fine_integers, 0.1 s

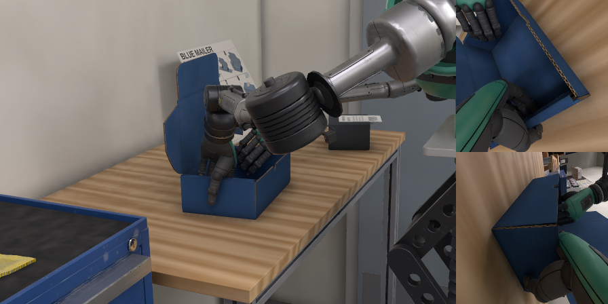R 503 -91 27, 63 19 -75, -16 98 11, 8, tips 13 34 123, 21 56 123, 4 57 124, -13 57 121, -28 58 109. L 475 144 33, 17 38 -91, -24 91 34, 19, tips 16 -32 122, 21 -66 124, 4 -67 124, -12 -65 121, -28 -69 109. Base. Camera -150 1273 484, 44 -86 -26, -89 -45 -3
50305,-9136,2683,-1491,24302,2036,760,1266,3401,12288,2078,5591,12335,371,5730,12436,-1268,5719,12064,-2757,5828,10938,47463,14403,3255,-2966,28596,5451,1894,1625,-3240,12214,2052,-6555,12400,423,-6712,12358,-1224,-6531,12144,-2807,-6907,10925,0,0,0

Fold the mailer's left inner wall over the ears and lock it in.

50194,-8919,1375,-1753,24003,2226,0,1603,4586,11967,2077,5544,12318,372,5675,12375,-1244,5742,12059,-2675,5864,10889,47633,14306,3028,-3092,28596,5467,0,1833,-5575,11364,1999,-5278,12039,427,-6041,12216,-1224,-6031,12044,-2707,-6707,10925,-7,-4,-3
